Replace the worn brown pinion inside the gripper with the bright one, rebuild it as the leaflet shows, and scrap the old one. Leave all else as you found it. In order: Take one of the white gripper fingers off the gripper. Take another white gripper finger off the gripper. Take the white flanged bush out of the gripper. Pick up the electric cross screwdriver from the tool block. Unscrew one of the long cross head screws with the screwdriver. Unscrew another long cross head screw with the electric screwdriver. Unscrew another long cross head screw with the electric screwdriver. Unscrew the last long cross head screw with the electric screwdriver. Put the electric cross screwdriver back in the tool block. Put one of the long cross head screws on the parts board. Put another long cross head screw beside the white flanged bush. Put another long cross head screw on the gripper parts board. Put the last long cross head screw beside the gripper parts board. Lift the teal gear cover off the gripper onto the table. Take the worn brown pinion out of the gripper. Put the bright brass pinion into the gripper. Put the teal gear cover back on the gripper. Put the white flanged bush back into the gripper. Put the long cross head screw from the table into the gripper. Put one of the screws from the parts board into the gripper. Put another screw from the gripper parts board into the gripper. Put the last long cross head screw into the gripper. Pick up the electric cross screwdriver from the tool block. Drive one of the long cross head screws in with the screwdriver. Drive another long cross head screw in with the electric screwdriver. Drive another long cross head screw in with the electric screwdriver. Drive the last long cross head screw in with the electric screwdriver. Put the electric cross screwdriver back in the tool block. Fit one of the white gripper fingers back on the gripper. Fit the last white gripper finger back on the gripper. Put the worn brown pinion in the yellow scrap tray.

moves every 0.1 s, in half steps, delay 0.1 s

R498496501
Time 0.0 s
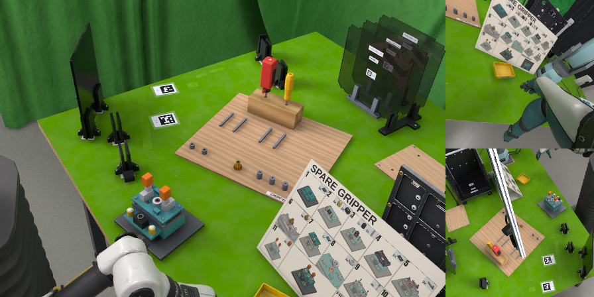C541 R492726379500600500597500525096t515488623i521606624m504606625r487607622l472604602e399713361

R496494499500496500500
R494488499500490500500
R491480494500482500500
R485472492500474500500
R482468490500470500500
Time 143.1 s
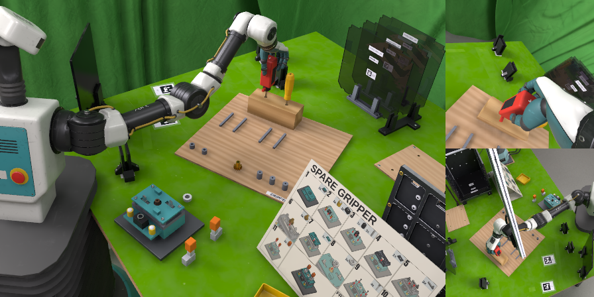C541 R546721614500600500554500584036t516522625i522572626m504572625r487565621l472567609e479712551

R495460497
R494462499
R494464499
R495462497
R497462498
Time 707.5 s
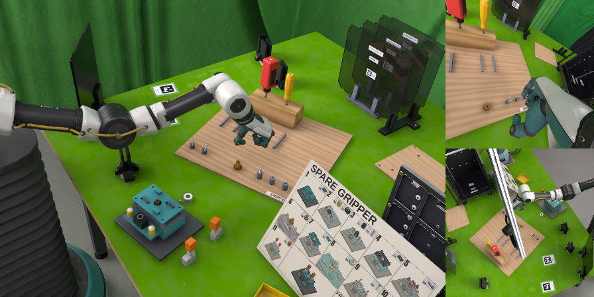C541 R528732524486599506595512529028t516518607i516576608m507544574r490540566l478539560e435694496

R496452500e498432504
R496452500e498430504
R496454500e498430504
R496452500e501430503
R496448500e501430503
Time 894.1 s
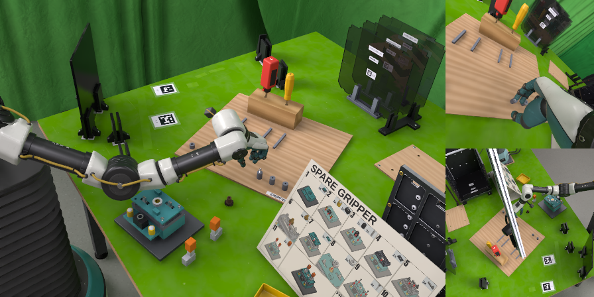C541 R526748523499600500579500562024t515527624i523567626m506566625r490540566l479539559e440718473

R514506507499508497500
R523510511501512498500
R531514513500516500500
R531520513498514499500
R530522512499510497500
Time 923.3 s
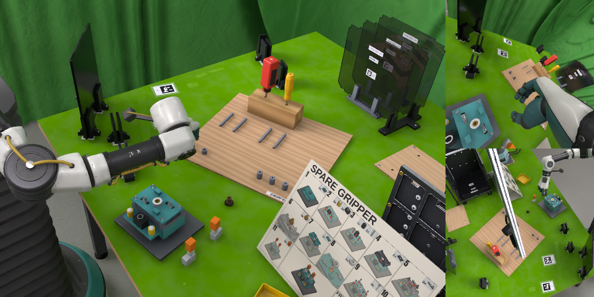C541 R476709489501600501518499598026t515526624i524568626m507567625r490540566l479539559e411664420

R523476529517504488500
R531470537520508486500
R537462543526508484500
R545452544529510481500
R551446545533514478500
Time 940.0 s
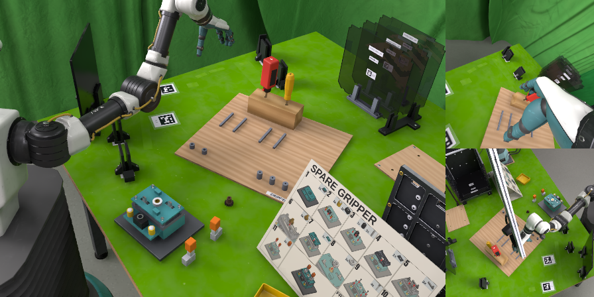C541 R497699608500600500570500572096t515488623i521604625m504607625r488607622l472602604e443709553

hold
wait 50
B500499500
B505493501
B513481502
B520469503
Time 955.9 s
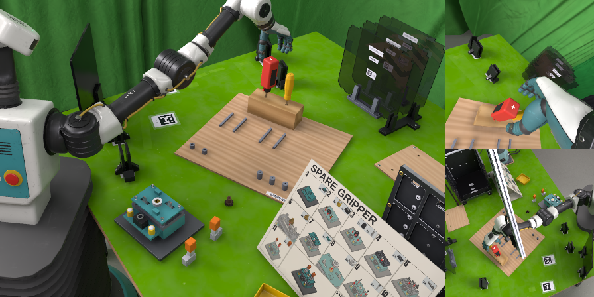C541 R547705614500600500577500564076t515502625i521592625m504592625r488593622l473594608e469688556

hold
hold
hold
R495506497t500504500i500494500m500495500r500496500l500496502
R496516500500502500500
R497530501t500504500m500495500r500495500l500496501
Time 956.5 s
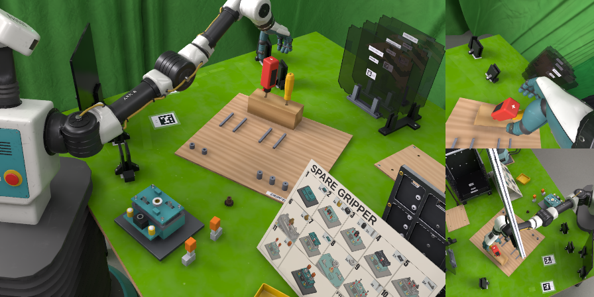C541 R547706613500600500577500564074t515502625i521591625m504591625r488592622l472593608e469690556

R496536502500504500500t500503500i500498500m500499500
R494542499t500513500i500493500m500497500
R493540496t500504500i500498500m500499500
R493538496t500499500i500502500
R495536497m500501500
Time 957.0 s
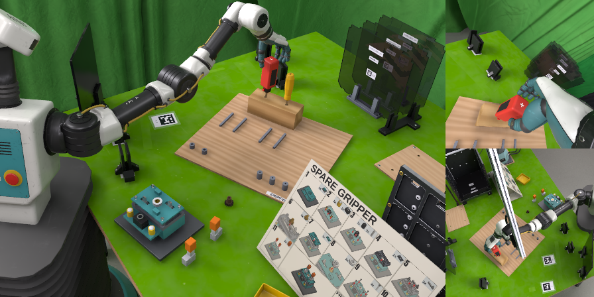C541 R547716614500600500578500562056t515513625i521582625m504585625r488587622l472589609e471702556

R495530497
R495522497
hold
R498500496
R498496496
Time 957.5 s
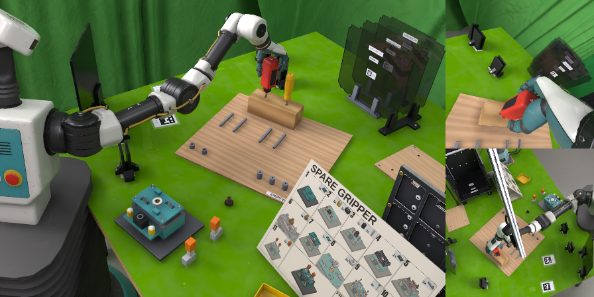C541 R546723614500600500578500562064t515508625i521586625m504586625r488587622l472589609e472711554

hold
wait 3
R497496498
hold
hold
hold
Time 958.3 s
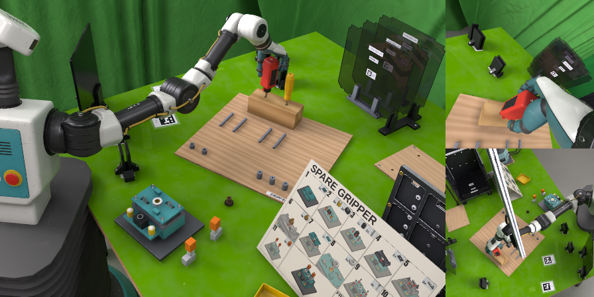C541 R547723614500600500578500562064t515508625i521586625m504586625r488587622l472589609e472710554

R499494497t500504500i500495500m500495500r500495500l500494500
R500496496
R499496495t500504500i500495500m500495500r500495500l500495500
Rt500504500i500495500m500495500r500495500l500495500
R498496496i500495500m500495500r500495500l500494500
Rt500503500i500495500m500495500r500495500l500495500
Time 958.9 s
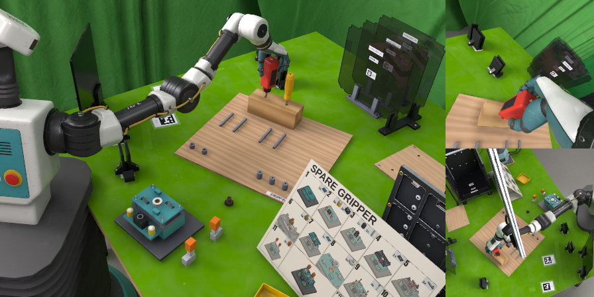C541 R547723614500600500578500562053t515512625i521580625m504580625r488581622l472582609e472709554

Rt500504500i500495500m500495500r500495500l500495500
Rt500504500i500495500m500495500r500495500l500495500
Rt500504500i500495500m500495500r500495500l500495500
Rt500505500i500495500m500495500r500495500l500495500
Rt500500499i500498500m500499500r500495500l500495500
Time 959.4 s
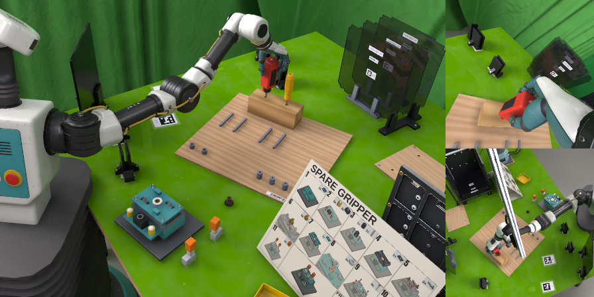C541 R547723614500600500578500562041t515517625i521573625m504572626r488573622l472573609e472709554

Rt501516497i500493499m500497499r500495500l500497500
Rt502531491i499486496m500493497
Rt504542485i499479494m500489496
Rt504539486i499479493m500488496r500493498
Rt504539486i500476493m500486496l500498500
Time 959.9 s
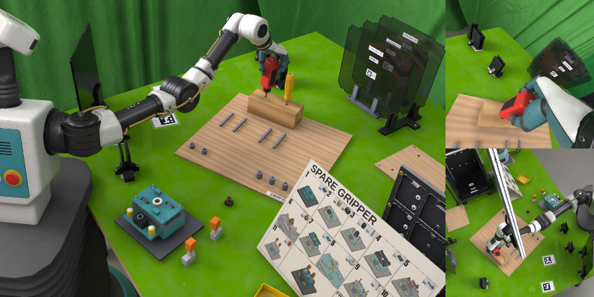C541 R547723614500600500578500562036t515521624i521572625m504572625r488568622l472568609e472709554

hold
R496494495t503540485
R496492495
R497486494
R497478494
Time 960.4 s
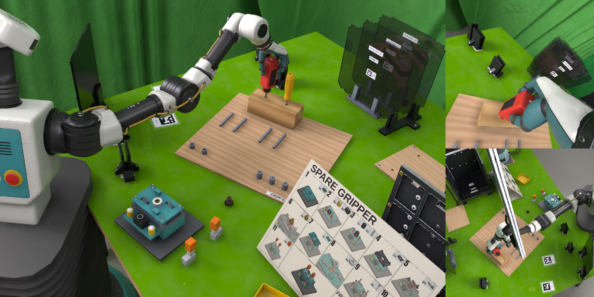C541 R547723614500600500578500562036t516520624i522571626m504571626r487566622l472567609e472709554

R494470494
R493464496
R495456497
R495456497
R495456497
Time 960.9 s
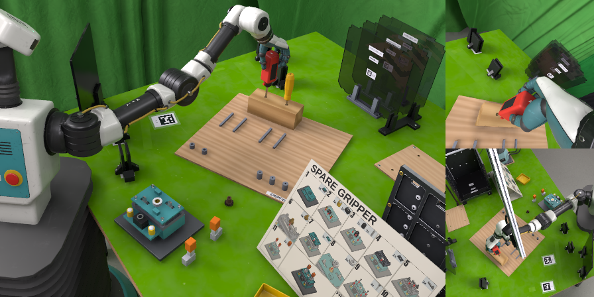C541 R547716614500600500578500562036t516520624i522571626m504571626r487566622l472567609e471703555

R496458495t501540484m501487495
R496456495
R496456495
R496460495
R493466496e489412480
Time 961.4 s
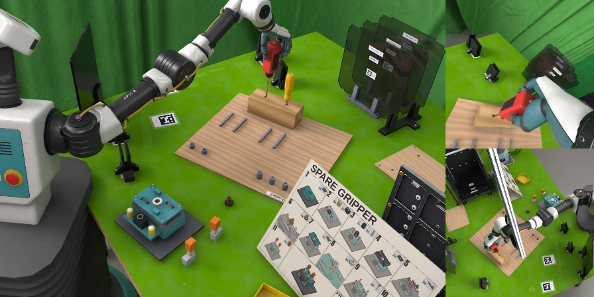C541 R548706614500600500578500562036t515520624i522571626m504571626r487566622l472567609e469689556

R490476497e490426478
R489484496
hold
hold
hold
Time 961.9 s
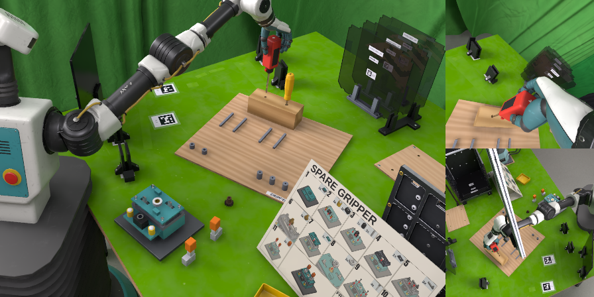C541 R547703614500600500578500562036t515521624i522571626m504571626r487566621l472567609e467674553

hold
hold
Re501486491
R493496492e502496497
Re502512504
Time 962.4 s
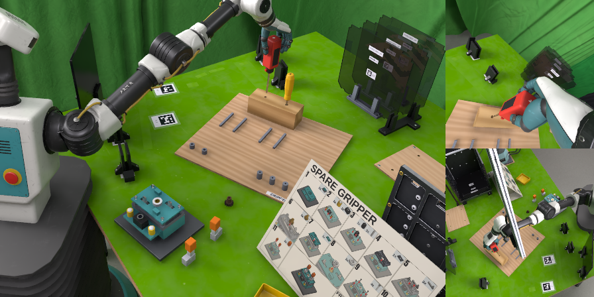C541 R548703615500600500578500562036t515521624i522571626m504571626r487566621l472567609e467673552

hold
R493494492e506534510
R487490486
R480490482
R476492482
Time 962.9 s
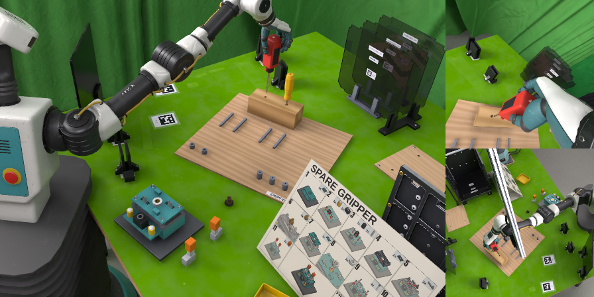C541 R547702613500600500578500562036t515521624i522571626m504571626r487566621l472567609e468681554

R479486472
R479482451500498500500
R484484435500496500500
R491486428500494500500t503539485i498476492m500486495r501495499
R499490426499494502500
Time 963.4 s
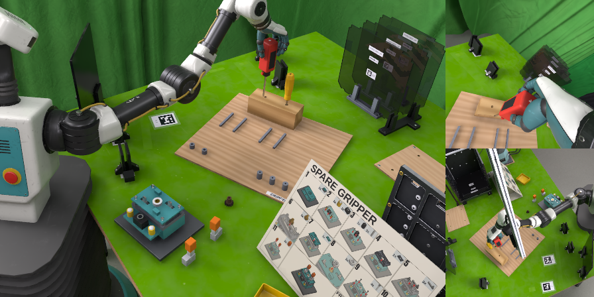C541 R543700603501600500577499564036t515521624i522571626m504571626r487566621l472567609e473700553

R504492424499494502500
R504494433502494501500
R503494446502496501500
R501494466
hold
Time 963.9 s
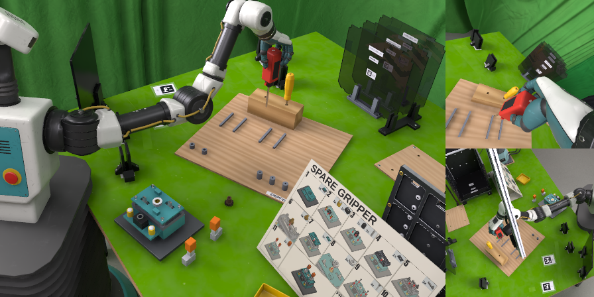C541 R545700588500600500574500567036t515521624i522571626m504571626r487566622l472567609e482708540

R496494495
hold
hold
hold
hold
B497503500
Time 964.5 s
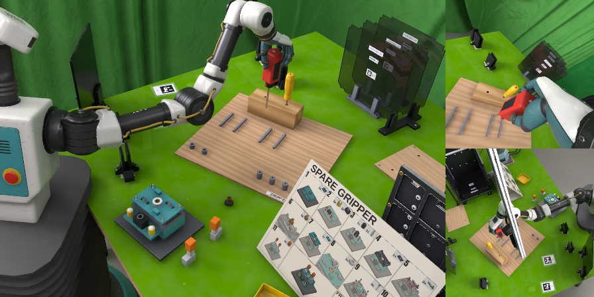C541 R545700587500600500574500567036t515521624i522571626m504571626r487566622l472567609e483709539

B490513500
B481525500
B474533501
B474533501
B480526500
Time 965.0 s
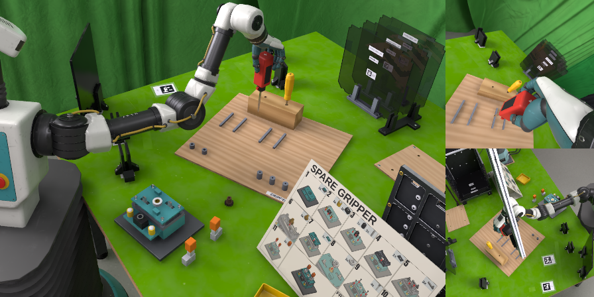C541 R535700581500600500574500567036t515521624i522571626m504571626r487566622l472567609e473709532

B491512500
hold
hold
hold
hold
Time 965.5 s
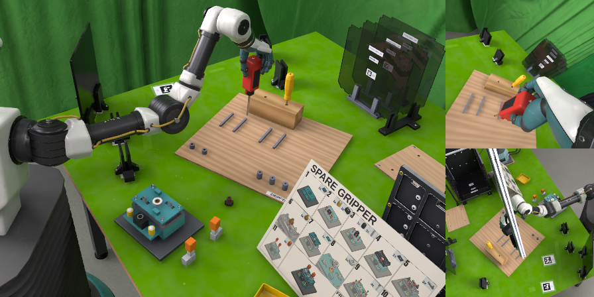C541 R529701577499600500574501567036t515521624i522571626m504571626r487566622l472567609e466709528

R487484490
hold
hold
Rr501494498
R497494498500498500500
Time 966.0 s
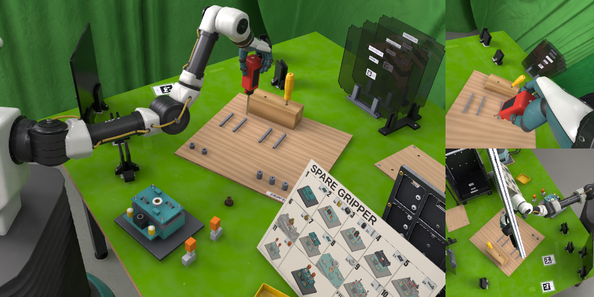C541 R528700576500600500574500567036t515521624i522571626m504571626r487566622l472567609e466709528

hold
R495494497500500500500
hold
hold
R498496496e501496494
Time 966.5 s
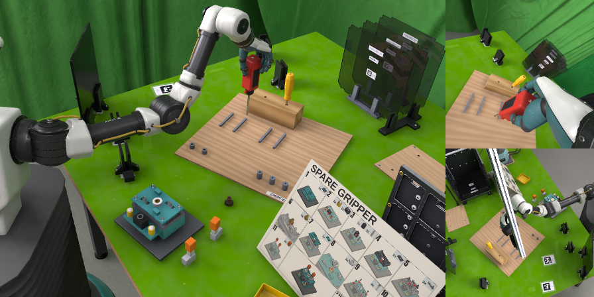C541 R528700577500600500574500568036t515521624i522571626m504571626r487565622l472567609e466709528

R498496496e503496488
R498494496e502494485
Re502494485
Re503492483
R497496498e502490480
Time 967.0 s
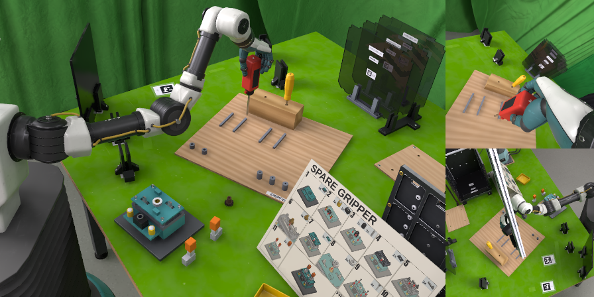C541 R528700577500600500574500568036t515521624i522571626m504571626r487565621l472567609e467708525

Re501488478
Re502486476
Re502484473
Re502482473
Re502480473
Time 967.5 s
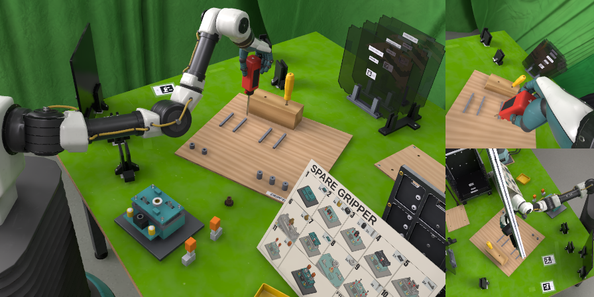C541 R528700577500600500574500568036t515521624i522571626m504571626r487565621l472567609e468705519

Re501478470
Re500476472
Re500474472
Re499474474
Re498472476
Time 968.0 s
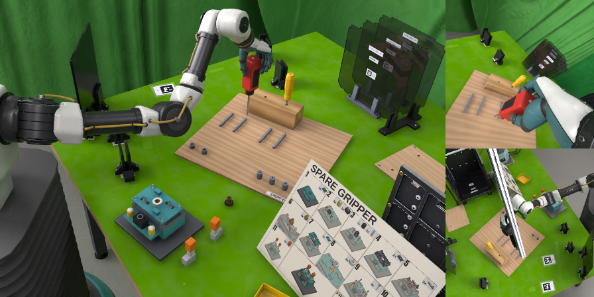C541 R528700577500600500574500568036t515521624i522571626m504571626r487565621l472567609e468700511

Re497472477
Re496472479
Ri498475491m501485494r502495499e497472482
Re496472484
Re496472484
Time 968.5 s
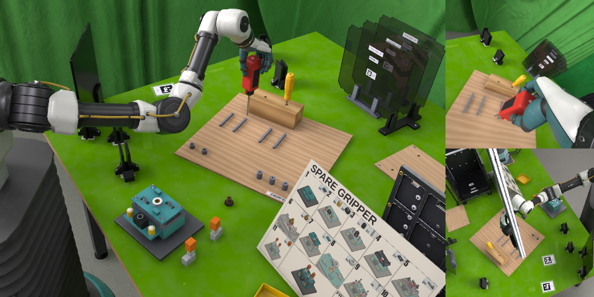C541 R528700577500600500574500568036t515520624i521571625m505571625r488565622l472567609e468693505

Re495470485
Re494470487
Re493470489
Re493470489
R498494496e494470490
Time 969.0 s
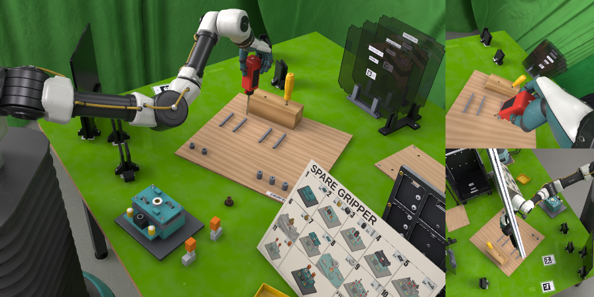C541 R528700577500600500574500568036t516520624i520571625m505571625r488565622l472567609e466685501

Re493470492
Rt501540485i499476492m500486495e492470493
Re491470495
Re491470495
Re490470497
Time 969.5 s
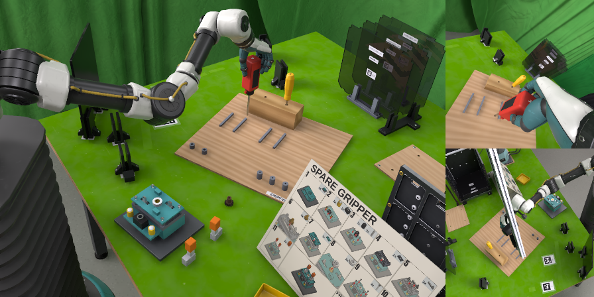C541 R528700577500600500574500568036t516520624i519571625m505571625r488566622l472567609e465678498

Re492468498
Re491470499
Re491470499
R497492498e493474500
Re492476502
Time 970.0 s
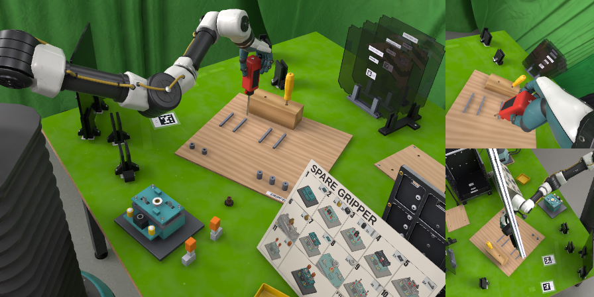C541 R528700577500600500574500568036t516520624i519571625m505571625r488566622l472567609e462671497

Re495480501
Re495482501
Re496486502
Re496488502
Re498488503
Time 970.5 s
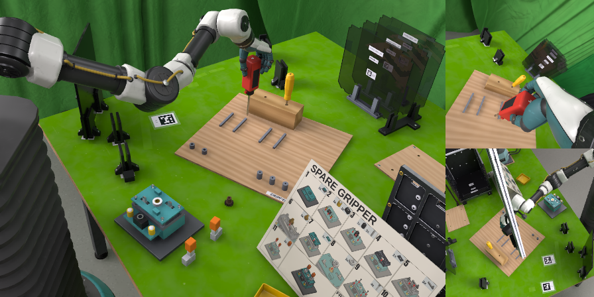C541 R528700577500600500574500568036t516520624i519571625m505571625r488566622l472567609e461666497

Rt500539485
hold
Re499496502
hold
hold
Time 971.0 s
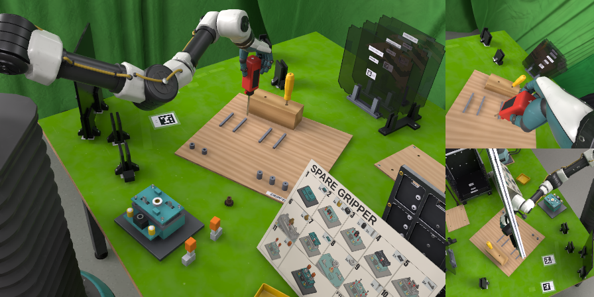C541 R528700577500600500574500568036t515520624i519571625m505571625r488566622l472567609e461665497

hold
hold
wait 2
B496499503
B491498507
B485497512
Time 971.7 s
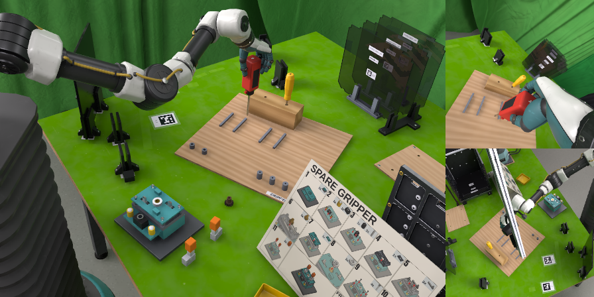C541 R528700577500600500573500568036t515520624i519571625m505571625r488566622l472567609e461665497

B478496517
B472495522
B467494527
B462492531
B457491534
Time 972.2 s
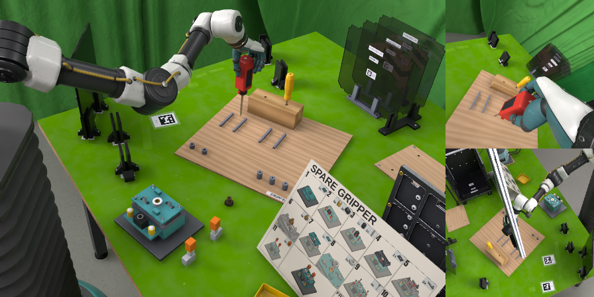C541 R521700576500600500568500573036t515520624i519571625m505571625r488566622l472567609e460665491

B452490538
B448489542
B444488545
R497492495 B441488547
B440487548
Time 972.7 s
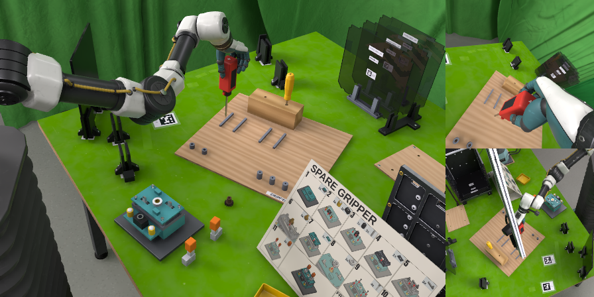C541 R508700574500600500557500582036t515520624i519571625m505571625r488566622l472567609e460665481

B437486550
Rt499539486i501476492r501494498 B436486551
B435486552
B436485552
B436485552
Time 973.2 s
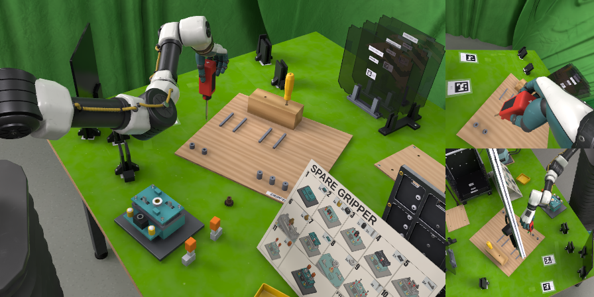C541 R492700568500600500540500592036t514520624i521570625m505571625r488566622l472567609e462665468

Rt503540485i499478492m499487495 B436486551
B438487550
Rt505541485 B440487548
B444488545
B447489542
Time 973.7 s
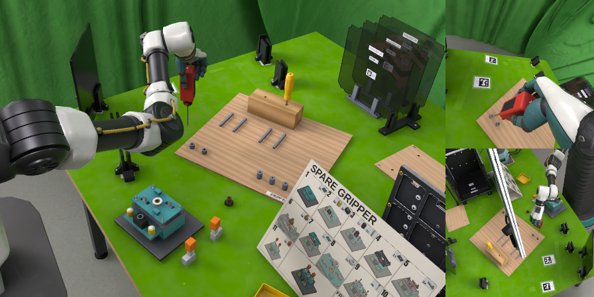C541 R477700559500600500522500598036t512520624i522569625m504571625r488566622l472567609e467665455

B450489541
B455490537
B459492533
Rt506541485m500487496 B465493528
B470494524
